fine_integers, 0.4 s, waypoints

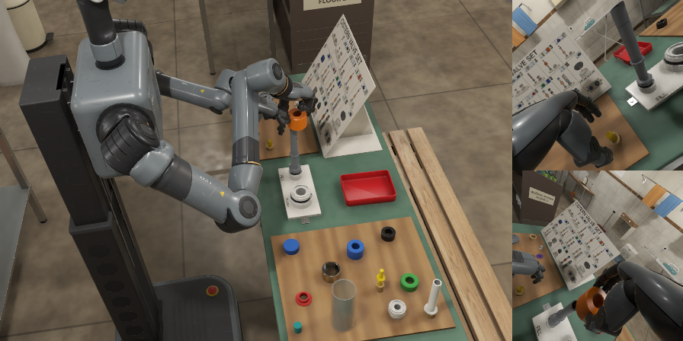R 491 79 266, 0 0 -100, 89 46 0, 46, tips 16 16 123, 26 78 125, 6 78 124, -14 43 56. L 425 245 76, 0 0 -100, -100 2 0, 58, tips 17 -9 124, 27 -84 125, 6 -84 124, -13 -40 67. Base. Camera 283 -1166 1310, 4 71 -70, 99 -14 -8
49067,7888,26624,-16329,-26803,-25,4551,1640,1563,12338,2633,7759,12482,560,7769,12446,-1359,4317,5645,42501,24471,7592,-21979,22436,-40,5816,1680,-925,12366,2693,-8394,12480,560,-8388,12449,-1307,-3990,6678,0,0,0

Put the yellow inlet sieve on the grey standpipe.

48281,9419,26036,-16247,-26819,-17,3101,1905,3547,12046,2538,6697,12343,560,6794,12224,-1350,4325,5647,42520,24422,7599,-21966,22461,-20,5813,1828,-925,12352,2703,-8497,12502,560,-8369,12446,-1319,-3991,6651,-5,5,-3
